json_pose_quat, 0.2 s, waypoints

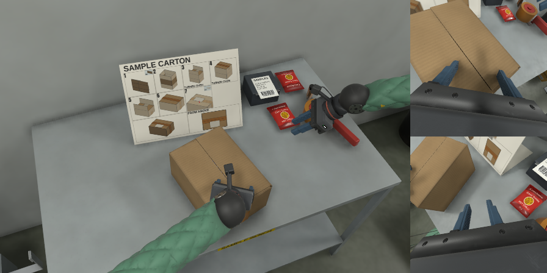R 753 -194 181, 35 56 -75, 83 -56 -3, 36. L 641 80 150, 58 -43 -70, -59 -80 0, 88. Base. Camera 184 385 1110, 55 -25 -80, -39 -92 2
{"right": {"position": [0.753, -0.194, 0.181], "rotation": [0.178, -0.828, -0.436, -0.305], "gripper": 0.036}, "left": {"position": [0.641, 0.080, 0.150], "rotation": [0.122, 0.875, -0.287, 0.370], "gripper": 0.088}, "base": [0.000, 0.000, 0.000]}

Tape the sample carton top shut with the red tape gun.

{"right": {"position": [0.751, -0.238, 0.175], "rotation": [0.156, -0.858, -0.378, -0.311], "gripper": 0.040}, "left": {"position": [0.641, 0.081, 0.143], "rotation": [0.123, 0.878, -0.286, 0.364]}}
